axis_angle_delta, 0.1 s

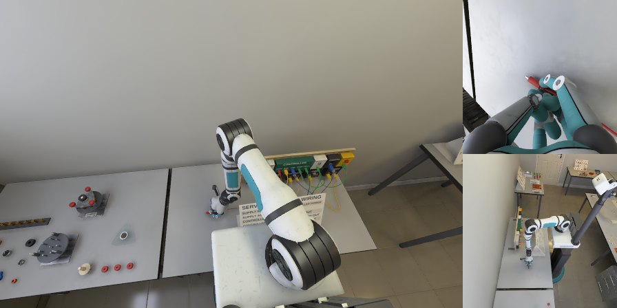R 395 236 819, -1 50 -86, -57 -71 -41, 22, tips 0 32 87, 11 -4 147, -8 -8 125, -8 10 146, 19 3 102. Base. Camera 16 178 1874, 59 -9 -80, -14 -99 0

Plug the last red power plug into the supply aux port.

position: 0.0 0.0 0.0; rotation: 0.12 -0.32 -0.94 0.1; gripper: 2.6; thumb: 0.0 -0.4 1.3; index: 0.0 0.0 0.0; middle: -0.4 -1.0 -1.5; ring: 0.0 0.0 0.0; little: 0.1 0.3 -0.9
base: 0.0 0.0 0.0
